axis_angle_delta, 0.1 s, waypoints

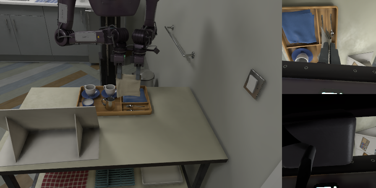R 383 -32 209, 17 -5 -98, 94 -28 17, 3. L 410 61 208, 17 -5 -98, 94 -28 17, 3. Base. Camera 1285 -222 758, -77 27 -58, 29 96 7

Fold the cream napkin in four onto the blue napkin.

right position: 0.0 -0.1 0.0; rotation: 0.95 -0.03 0.30 0.1; gripper: 0.4
left position: 0.0 -0.1 0.0; rotation: 0.16 0.22 -0.96 0.2; gripper: 0.4
base: -0.3 0.7 3.9
